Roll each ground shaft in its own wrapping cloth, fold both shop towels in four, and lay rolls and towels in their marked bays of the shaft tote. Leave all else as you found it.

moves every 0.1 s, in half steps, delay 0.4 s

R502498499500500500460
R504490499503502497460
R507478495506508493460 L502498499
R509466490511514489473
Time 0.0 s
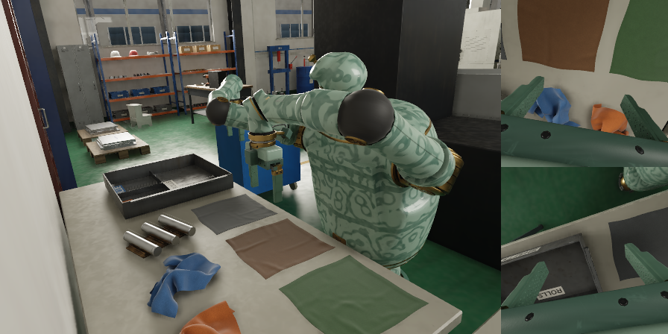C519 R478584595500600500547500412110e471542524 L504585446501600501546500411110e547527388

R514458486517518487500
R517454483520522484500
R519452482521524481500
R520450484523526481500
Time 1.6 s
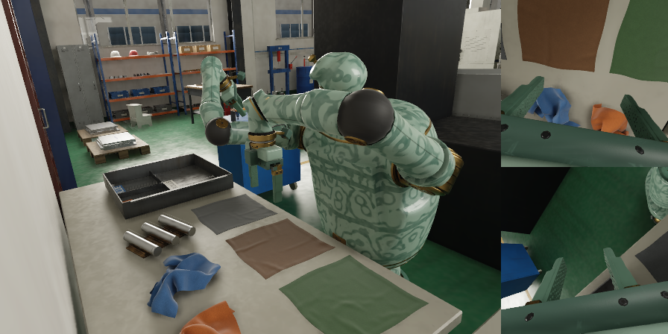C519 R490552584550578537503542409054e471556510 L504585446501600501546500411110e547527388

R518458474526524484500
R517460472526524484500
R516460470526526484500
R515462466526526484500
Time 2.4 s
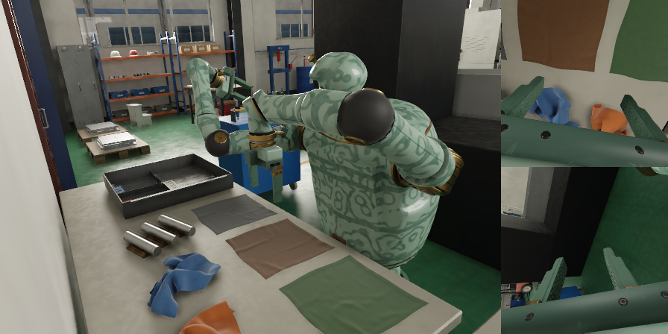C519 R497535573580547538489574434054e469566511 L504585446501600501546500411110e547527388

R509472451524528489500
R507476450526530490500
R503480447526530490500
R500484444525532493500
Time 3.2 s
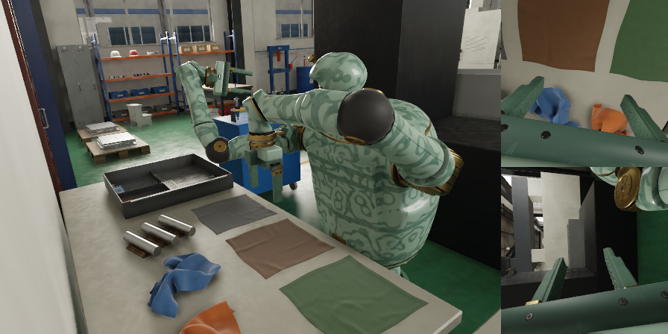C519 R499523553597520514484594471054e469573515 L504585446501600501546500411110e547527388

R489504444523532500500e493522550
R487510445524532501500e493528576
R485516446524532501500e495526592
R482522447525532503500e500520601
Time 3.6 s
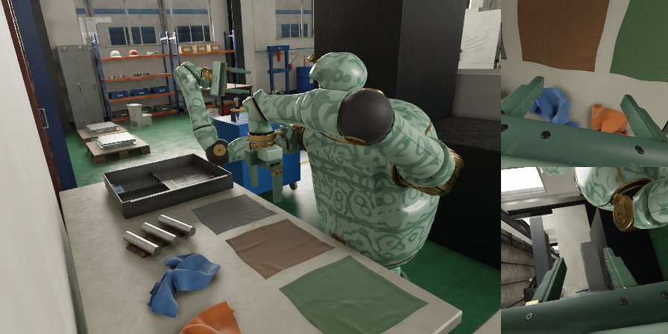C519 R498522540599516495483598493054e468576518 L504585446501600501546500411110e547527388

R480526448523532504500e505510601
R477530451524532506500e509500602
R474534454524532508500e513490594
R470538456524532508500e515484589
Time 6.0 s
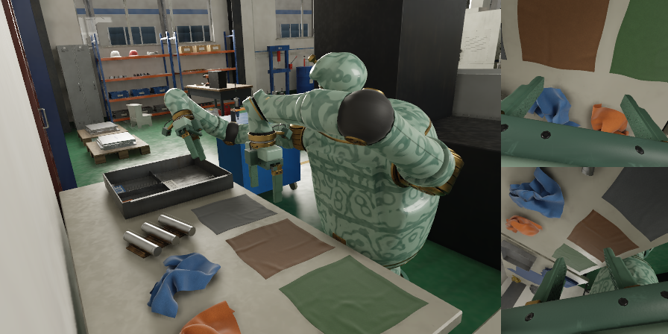C519 R452579504533584456522539590054e475573573 L504585446501600501546500411110e547527388

R451558502528526513500
R454556503528526513500e490494478
R454554503528526513500e489488476
R458546503526522511500e491490478
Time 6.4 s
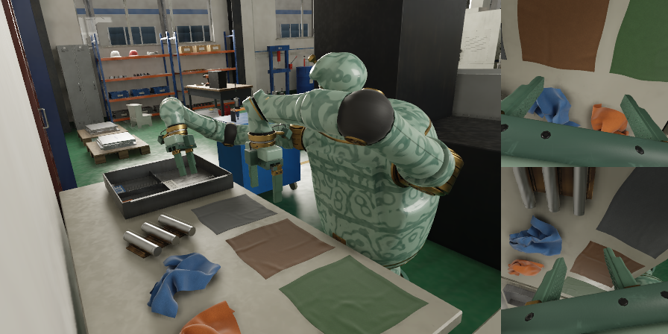C519 R441592504519594470537521590054e474573570 L504585446501600501546500411110e547527388

R463540504521520511500e492492479
R472530504517516511500
R480522503514512508500
R488512502508506505500
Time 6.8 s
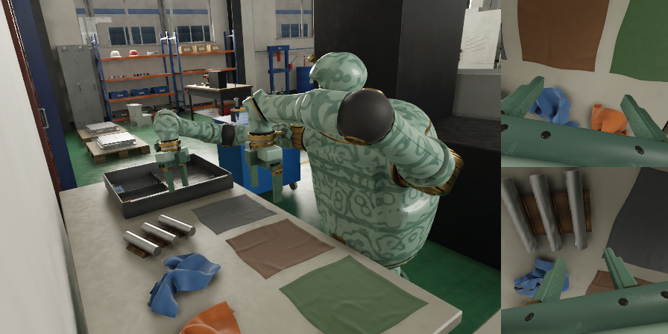C519 R431604505508599488552506585054e472573565 L504585446501600501546500411110e547527388

R496504500
hold
hold
hold
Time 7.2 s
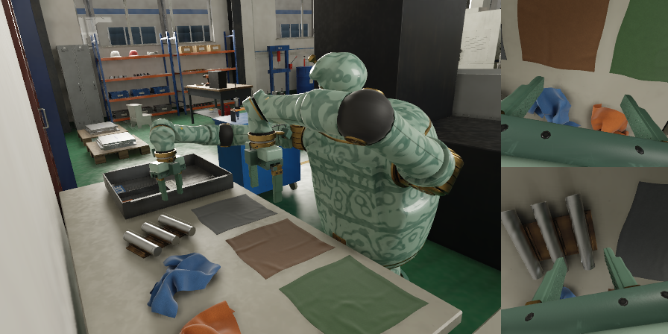C519 R426610506501600499561500579054e470572561 L504585446501600501546500411110e547527388

hold
hold
R503498501
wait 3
R502506499
R502516499500502500500
R499528498
R499536498
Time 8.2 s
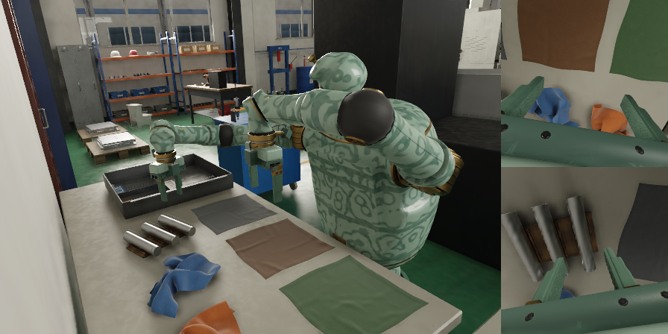C519 R425610506501600500561500579054e470572561 L504585446501600501546500411110e547527388

R499542498501502502500
R501544497
R501546497
R502548499
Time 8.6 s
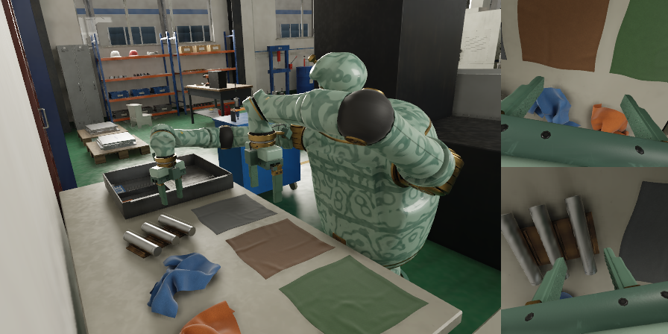C519 R425615506501600500562500579054e470574561 L504585446501600501546500411110e547527388

R500546500
R500546500
R500540500500502500500
R503534501
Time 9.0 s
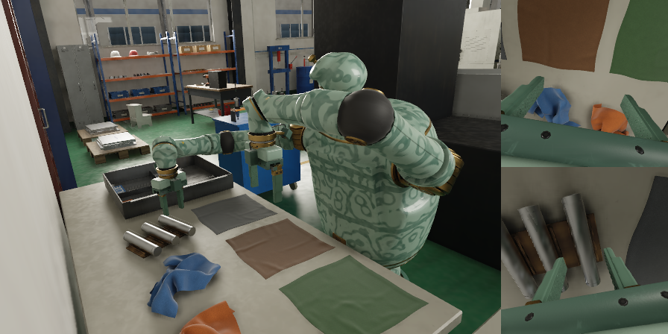C519 R425624505500600500562500578054e470579561 L504585446501600501546500411110e547527388

R503524501
R502516499
R500508500
hold
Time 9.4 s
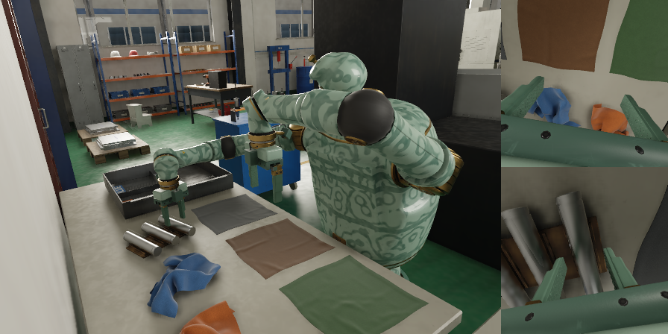C519 R425634505500600500563499578054e471584561 L504585446501600501546500411110e547527388

hold
R502498499
R502498499500500500460
R502500499500500500460
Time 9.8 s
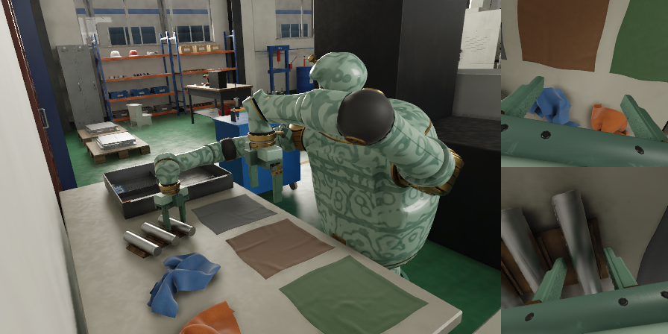C519 R425637505500600500563500578054e472586561 L504585446501600501546500411110e547527388

R500500500500500500460
R500500500500500500490
R500500500500500500490
R501500502498500501490
hold
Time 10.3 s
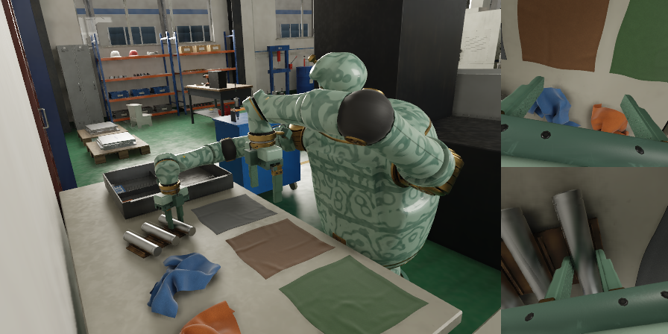C519 R425637505500600500563499578032e472586561 L504585446501600501546500411110e547527388

hold
hold
hold
R502488499
R502474499
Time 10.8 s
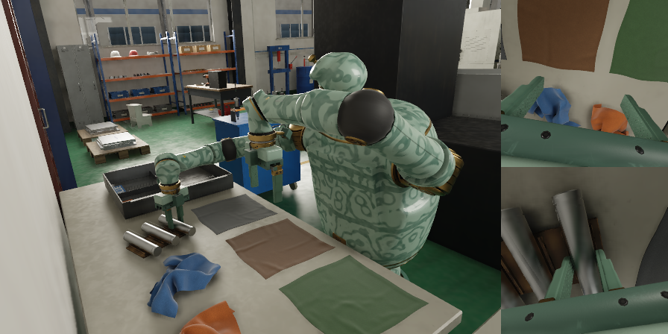C519 R425637505500600500563500578033e472586561 L504585446501600501546500411110e547527388

R503460501500498500500
R506456504
R521456509
R537462518
R546472525500504500500
R547486527502508499500
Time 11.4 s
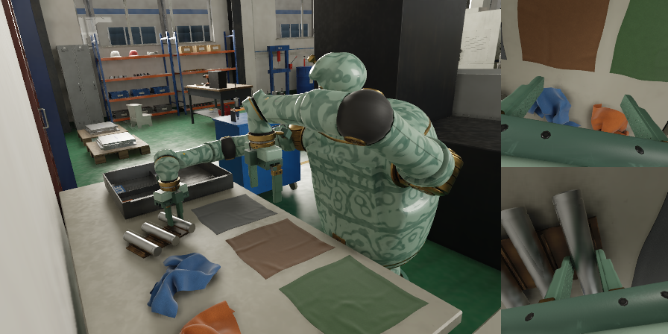C519 R425633505500600500562500578032e472584561 L504585446501600501546500411110e547527388

R547494527502510499500
R549496526499512498500
R550498530499512498500
R551498532500512500500
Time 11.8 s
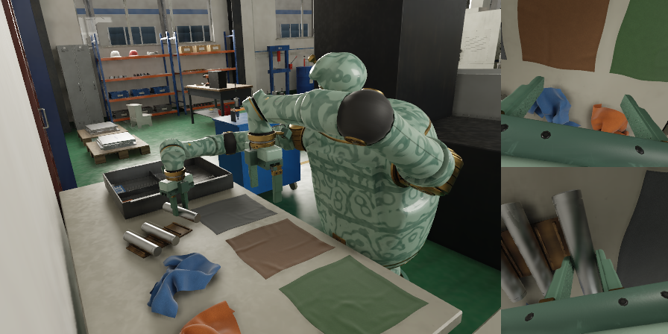C519 R431626509500600500563500578032e473581567 L504585446501600501546500411110e547527388

R549500533500512500500
R550500534500514500500
R550498534499514498500
R551498532499512498500
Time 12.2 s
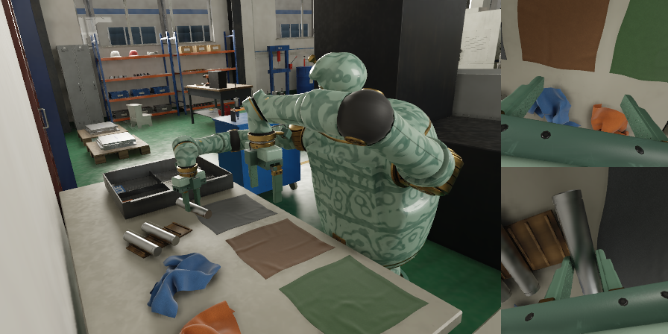C519 R441626514500600500569500572032e478581576 L504585446501600501546500411110e547527388

R551498532500512500500
R549498533502512499500
R546496531502512499500
R548498529499512498500
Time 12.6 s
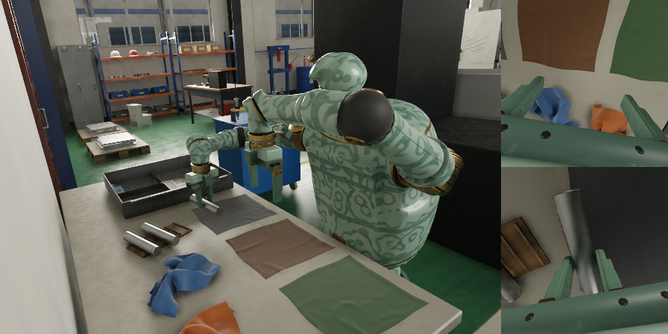C519 R451626521500600500576500565032e484580585 L504585446501600501546500411110e547527388

R548500529499510498500
R545502528500508500500
R542510527500506500500
R542520525
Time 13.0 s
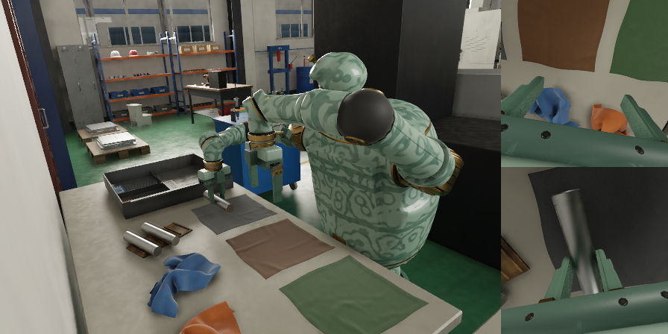C519 R461626528500600501581500559032e492576593 L504585446501600501546500411110e547527388

R536526521
R530524516
R522520513
R516512509
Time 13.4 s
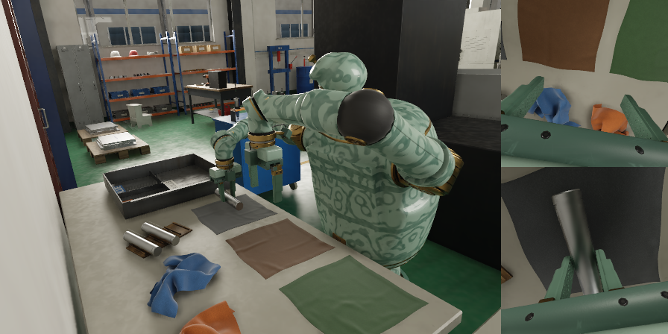C519 R471628533500600500585500553032e499570600 L504585446501600501546500411110e547527388

R508506505
hold
hold
R502496499
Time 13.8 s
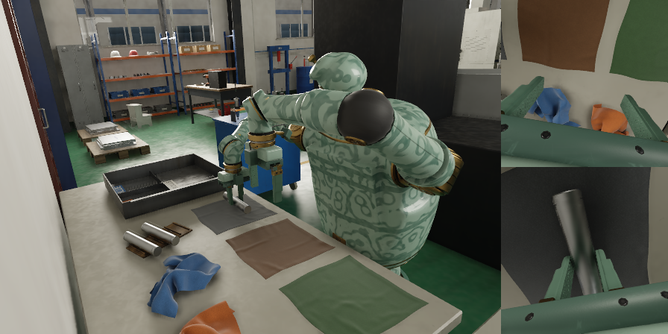C519 R477634537500600500585500553032e504566603 L504585446501600501546500411110e547527388

hold
R502498499
R500502500
R500504500
R500504500
R502504499
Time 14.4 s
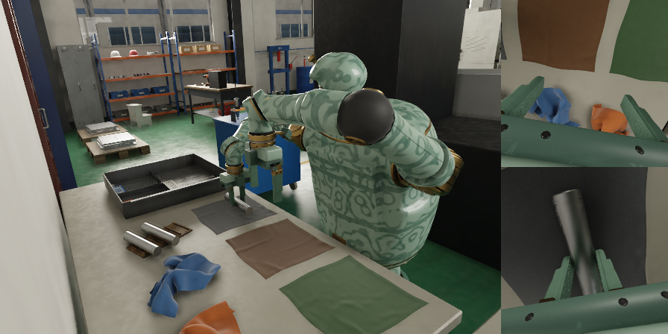C519 R478635538500600500585500553032e505566603 L504585446501600501546500411110e547527388

R502504499
R502502499
R503502501
R503504501
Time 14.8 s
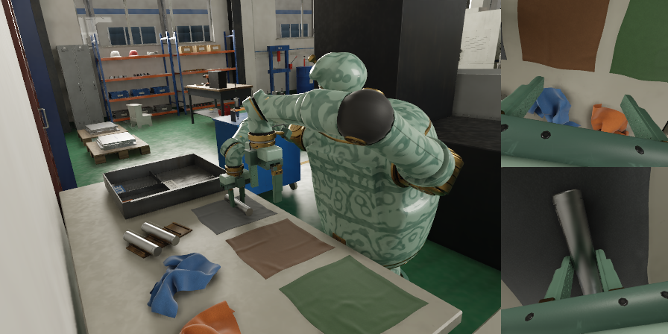C519 R478636538500600500585500553032e505566603 L504585446501600501546500411110e547527388

R500504500
R500502500
R502502499
R502496499
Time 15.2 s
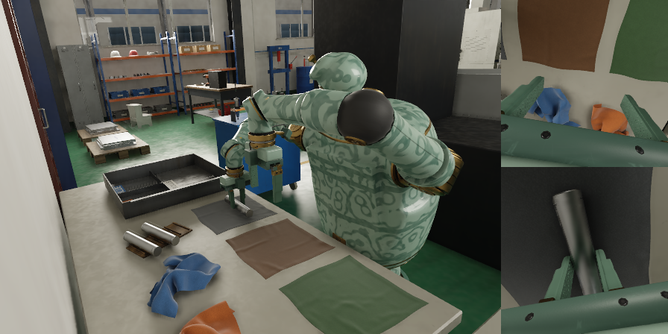C519 R478637538500600500585500553032e504567603 L504585446501600501546500411110e547527388

hold
hold
hold
hold
hold
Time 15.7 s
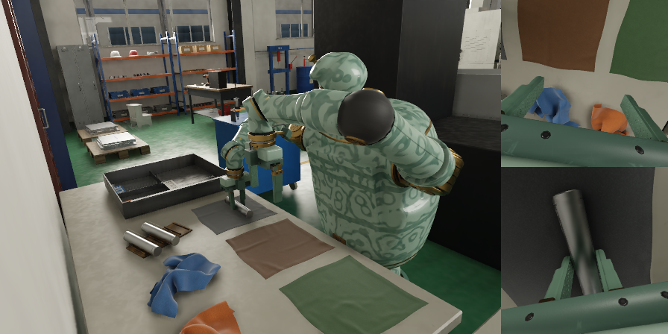C519 R478638537500600500585500553032e504567603 L504585446501600501546500411110e547527388

hold
R501500502
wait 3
R502502499500498500515
R502502499500498500514
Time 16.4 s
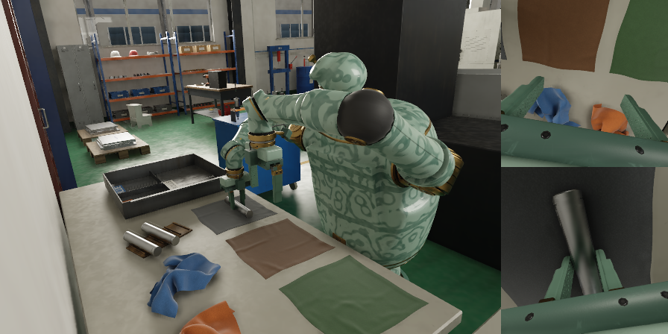C519 R478638537500600500585500553032e504567603 L504585446501600501546500411110e547527388

hold
R501500502
hold
hold
hold
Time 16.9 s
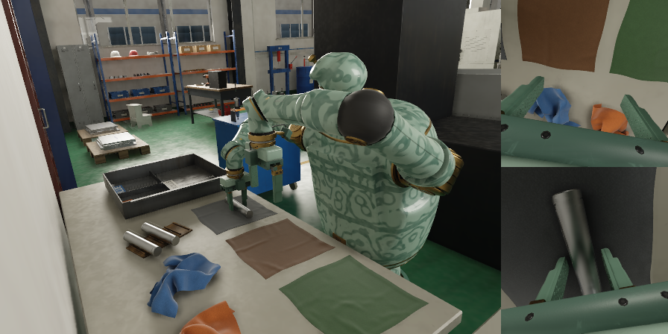C519 R478639537500600500584500554047e504567603 L504585446501600501546500411110e547527388

R500488500 L505502492500506500460
R502476499 L509504484500512500460
R502462499 L513506473500520500460
R502456499 L516508468500526500468
R501454497500498500500 L516510468500530500500
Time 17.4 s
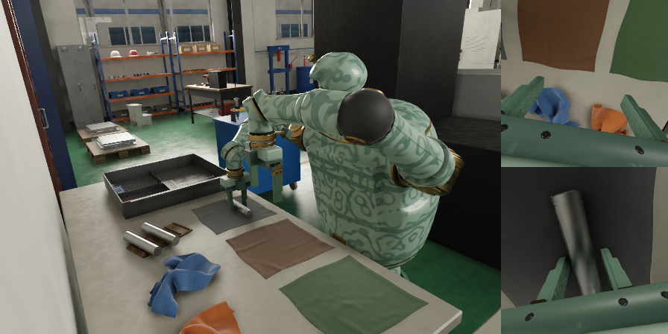C519 R478639538500600500584500554046e504567603 L504585446501600501546500411110e547527388

R499456496500496500500 L514510469500532500500
R498458488500492500500 L513508472500532500500
R495460481500488500500 L513508472498532501500
R496464472500486500500 L511508472500532500500
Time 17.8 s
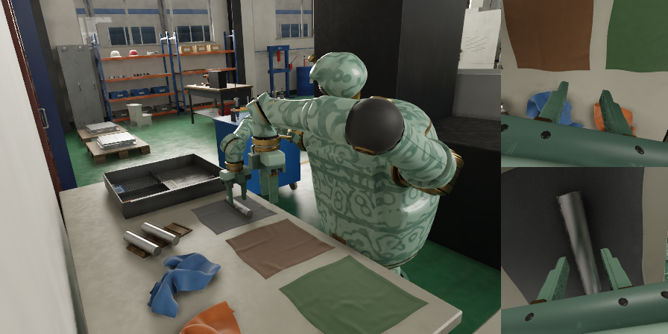C519 R478631538500600500584500554046e506565604 L507587440501600501531501405046e549530383

R493468466500488500500 L510508475500532500500
R495472464500488500500 L507508480500532500500
R496476463500488500500 L507508484497532499500
R500486466500486500500 L508508488499532498500
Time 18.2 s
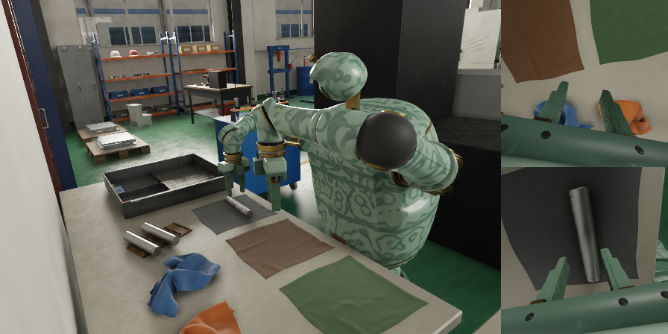C519 R477622534500600500580500559046e504566603 L509589434500600500508500400046e552535377

R501492470501486502500 L506508489500532500500
R503498473501484502500 L505508490498532501500
R505500474501484502500 L505508492498532501500e494524496
R505500474500482500500 L505508496497532499500
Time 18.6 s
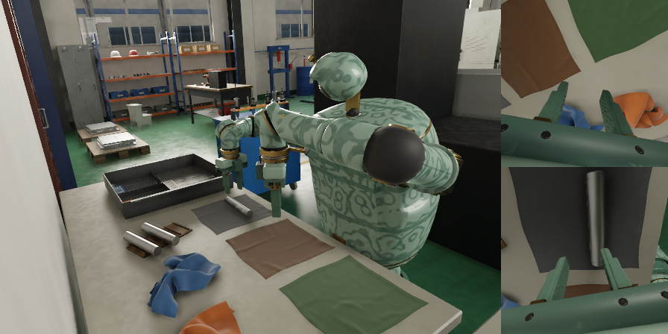C519 R476617527500600500575500566046e496572597 L511591430501600500484500401046e554540373

R504500473500482500500 L504508494497532499500
R503500475501482502500 L504510494498532501500
R503500475501482502500 L504510494500532500500
R505498474501484502500 L506510493500532500500
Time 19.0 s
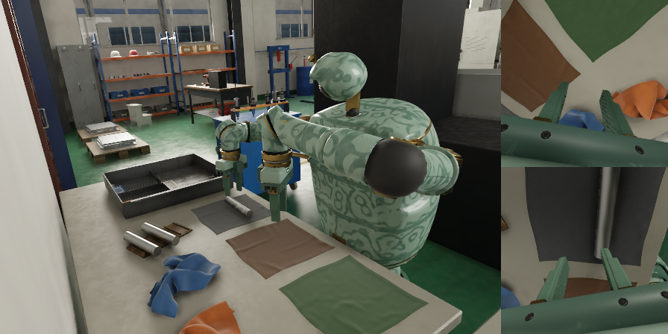C519 R477616521499600500567501575046e490576591 L512592428501600499462500408046e554544370

R505500474500484500500 L506510493497532499500
R505500474499482503500 L504510494497532499500
R506500476499482503500 L502508495498532501500
R507498474500482500500 L502510495498532501500
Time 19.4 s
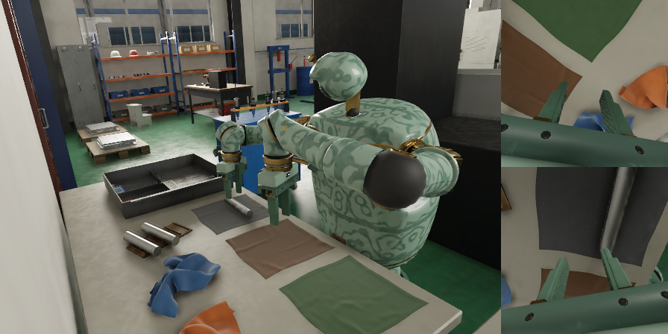C519 R477616516498600500556501583046e485579586 L512595427501600498441499419046e553548369

R507498474500482500500 L504510494498532501500e497526497
R505498474501484502500 L505510496497532499500e497524497
R506500476501484502500 L505510496497532499500e499522496
R507498474501482502500 L503508497498532501500e500520496
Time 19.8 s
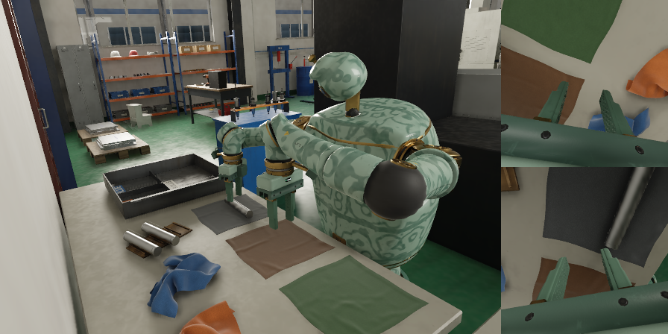C519 R478617510497600500545501589046e481580581 L513597426500600497424498435046e553552368

R507500474500482500500 L503510497500532500500e500524496
R507498474498482501500 L502510495498532501500e500524496
R508500476499484503500 L505510496497532499500
R510500475501482502500 L505510496497532499500
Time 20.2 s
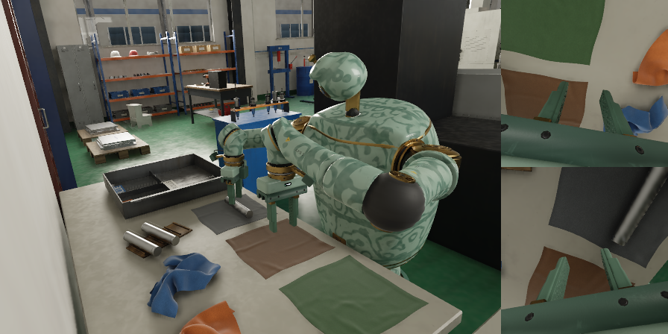C519 R479616505496600500534501594046e477581575 L513599425500600495411498455046e553557367

R509498473501482502500 L503510497498532501500
R507498474500482500500 L503512497498532501500
R507498474498484501500e490492478 L504512499498532501500
R510500475498484501500e491488476 L504510499497532499500
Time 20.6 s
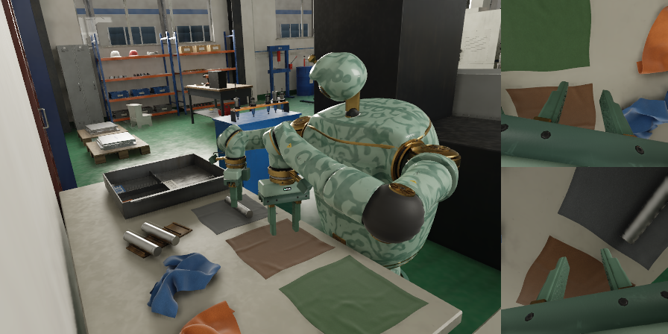C519 R481617499495600500522501598046e474581569 L514601424499600494403498478046e553562367

R510500475501484502500e489488476 L503510497499532498500
R510500475501482502500 L504512499500532500500e505512496
R510498475501482502500 L504512499498532501500
R510498475500482500500 L504510499498532501500
